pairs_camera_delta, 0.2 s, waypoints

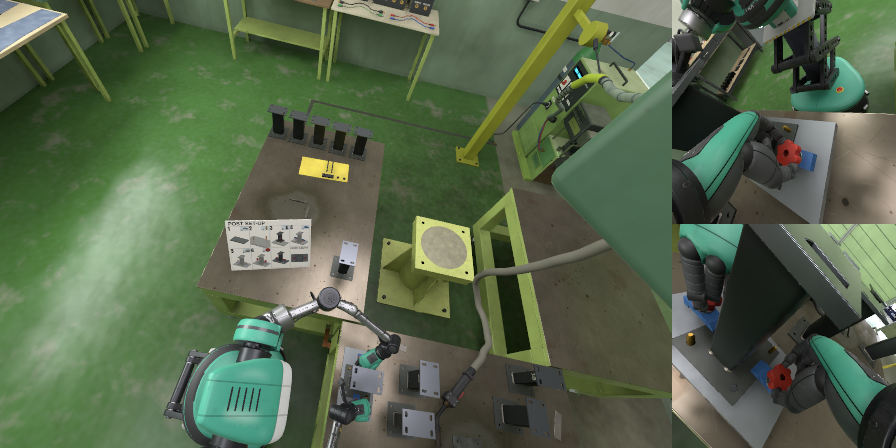R 92 778 1206, -13 52 84, 99 -2 16, 19, tips 14 23 124, 16 68 125, 6 45 62, -10 43 56, -22 42 51. L 121 634 1299, -14 53 84, 83 -39 39, 18, tips 16 -23 124, 15 -68 125, 6 -45 63, -10 -42 56, -22 -42 51. Base. Camera 1475, 14 -52 -84

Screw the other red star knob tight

R: position x=+0 y=+0 z=+0 rotation rx=-0.1 ry=-0.2 rz=+0.2 grip=-15 thumb thumb_x=+2 thumb_y=+7 thumb_z=-2 index index_x=+1 index_y=-5 index_z=-2 middle middle_x=+0 middle_y=-1 middle_z=+0 ring ring_x=+0 ring_y=+0 ring_z=+0 little little_x=+1 little_y=-1 little_z=+0 | L: position x=+0 y=+0 z=+0 rotation rx=+0.4 ry=+0.2 rz=+0.0 grip=-15 thumb thumb_x=-2 thumb_y=-8 thumb_z=-1 index index_x=+1 index_y=+7 index_z=-2 middle middle_x=+0 middle_y=+0 middle_z=+0 ring ring_x=+0 ring_y=+0 ring_z=+0 little little_x=+0 little_y=+0 little_z=+0 | base forward=+0 left=+0 turn_left=+0.0
